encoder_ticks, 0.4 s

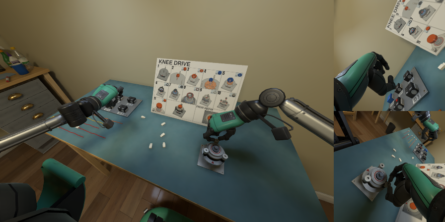R joints 67 39 -62 104 96 -78 -48, 422 -36 69, -1 -2 -100, -26 97 -1, 3, tips 13 32 106, 20 58 106, 6 44 69, -10 40 62, -21 39 56. L joints 115 119 -122 135 0 -27 52, 458 435 140, 62 34 -70, -78 24 -58, 9, tips 18 -30 107, 18 -64 108, 6 -44 74, -10 -40 66, -22 -39 59. Torso joints 246. Base. Head 22 36. Camera 136 33 454, 67 30 -68, 37 -93 -5
2816,2492,1338,3227,3146,1160,1504,3,13,32,106,20,58,106,6,44,69,-10,40,62,-21,39,56,3354,3401,663,3583,2047,1741,2635,9,18,-30,107,18,-64,108,6,-44,74,-10,-40,66,-22,-39,59,246,0,0,2048,2298,2457

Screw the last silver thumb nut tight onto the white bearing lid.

2767,2598,1325,3466,2754,1285,2232,0,21,48,98,21,47,100,6,44,64,-10,41,58,-21,40,53,3353,3402,664,3584,2048,1741,2634,9,18,-30,107,18,-64,108,6,-44,74,-10,-41,65,-21,-39,59,245,0,0,2048,2298,2457
